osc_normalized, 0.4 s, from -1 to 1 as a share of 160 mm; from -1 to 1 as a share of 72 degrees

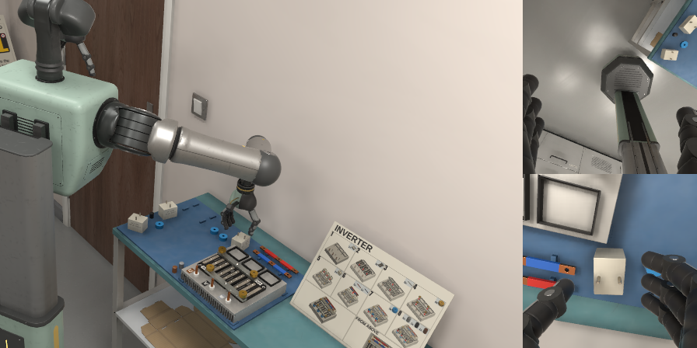R 484 -417 109, -1 0 -100, 14 99 0, 65, tips 0 -44 145, 23 38 147, 0 38 147, -23 38 147. L 439 209 546, 0 0 -100, 0 -100 0, 126, tips 0 76 145, 23 -74 147, 0 -74 147, -23 -74 147. Base. Camera -1084 -878 1239, 84 22 -49, 33 -93 14

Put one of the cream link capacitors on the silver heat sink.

[0.092, -0.010, -0.044, -0.001, -0.003, -0.071, 0.08, 0.000, 0.037, 0.000, 0.000, -0.010, -0.001, 0.000, -0.010, -0.001, 0.000, -0.011, -0.002, -0.002, 0.002, 0.001, 0.000, 0.000, 0.000, -1.00, 0.000, 0.000, 0.000, 0.000, 0.000, 0.000, 0.000, 0.000, 0.000, 0.000, 0.000, 0.000, 0.000, 0.000, 0.000]
